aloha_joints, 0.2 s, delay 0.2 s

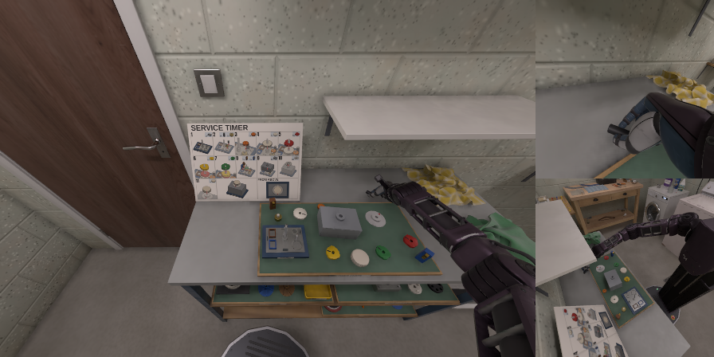R joints 62 40 -73 58 48 -37 77, 684 -278 32, 28 38 -88, 81 -59 0, 3, tips 12 27 104, 13 49 105, 6 37 57, -8 34 51, -17 33 46. Torso joints 709. Base. Camera 132 16 574, 69 17 -70, 23 -97 0
[1.088, 0.703, -1.282, 1.011, 0.840, -0.638, 1.343, 0.04, 0.012, 0.027, 0.104, 0.013, 0.049, 0.105, 0.006, 0.037, 0.057, -0.008, 0.034, 0.051, -0.017, 0.033, 0.046, 0.709, 0.000, 0.000, 0.000]

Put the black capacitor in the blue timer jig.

[1.236, 0.747, -1.386, 1.102, 0.943, -0.879, 0.942, 0.00, 0.014, 0.033, 0.102, 0.014, 0.042, 0.103, 0.006, 0.038, 0.054, -0.009, 0.035, 0.048, -0.017, 0.034, 0.045, 0.709, 0.000, 0.000, 0.000]
